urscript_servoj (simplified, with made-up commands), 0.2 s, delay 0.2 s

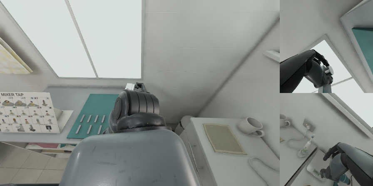R joints 49 60 -49 127 42 -89 74, 559 -137 291, 0 0 -100, 100 -9 0, 15, tips 17 25 123, 25 68 125, 6 44 75, -13 40 66. L joints -29 5 33 94 -78 -81 25, 51 660 152, -93 38 0, -37 -91 -19, 15, tips 17 -24 124, 25 -69 126, 6 -44 75, -13 -40 67. Torso joints 726. Base. Head 85 46. Camera 57 81 682, 6 69 -72, 100 -9 0
right: servoj([0.8629, 1.0466, -0.8470, 2.2146, 0.7369, -1.5590, 1.2878])
right: rq_move(216)
right: set_thumb([0.017, 0.025, 0.123])
right: set_index([0.025, 0.068, 0.125])
right: set_middle([0.006, 0.044, 0.075])
right: set_ring([-0.013, 0.040, 0.066])
left: servoj([-0.5032, 0.0937, 0.5834, 1.6320, -1.3665, -1.4063, 0.4443])
left: rq_move(214)
left: set_thumb([0.017, -0.024, 0.124])
left: set_index([0.025, -0.069, 0.126])
left: set_middle([0.006, -0.044, 0.075])
left: set_ring([-0.013, -0.040, 0.067])
set_torso([0.726])
set_base([0.000, 0.000, 0.0000])
set_head([1.4821, 0.8024])

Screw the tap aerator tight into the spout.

right: servoj([0.8640, 1.0457, -0.8472, 2.2137, 0.7372, -1.5596, 1.2875])
right: set_index([0.026, 0.068, 0.125])
right: set_ring([-0.013, 0.041, 0.066])
left: servoj([-0.2673, 0.2062, 0.6960, 1.3889, -1.3335, -1.6693, 0.3731])
left: rq_move(255)
left: set_thumb([0.018, -0.036, 0.121])
left: set_index([0.024, -0.056, 0.121])
left: set_middle([0.006, -0.044, 0.072])
left: set_ring([-0.013, -0.040, 0.064])
set_base([0.000, 0.000, 0.0004])
